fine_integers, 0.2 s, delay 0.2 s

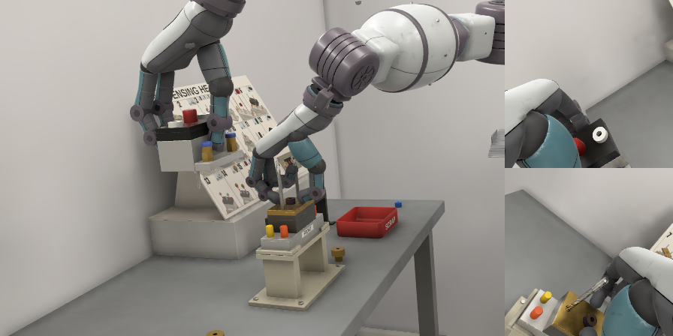R 793 280 148, 0 -8 -100, 99 17 -1, 15, tips 24 33 134, 26 83 135, 8 54 93. L 749 540 306, 1 0 -100, -99 -17 -1, 44, tips 21 -25 153, 29 -89 154, 6 -90 155. Camera 199 1113 404, 61 -77 -18, -79 -60 -11
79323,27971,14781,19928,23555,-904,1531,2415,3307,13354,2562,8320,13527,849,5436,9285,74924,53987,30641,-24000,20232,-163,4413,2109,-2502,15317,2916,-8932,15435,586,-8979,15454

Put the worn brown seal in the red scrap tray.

79267,27927,14845,19908,23546,-888,640,2415,3807,13354,2696,7456,13531,849,5437,9255,74861,53933,30924,-23997,20231,-157,2950,2251,-5106,14716,2895,-7191,15037,571,-8041,15128
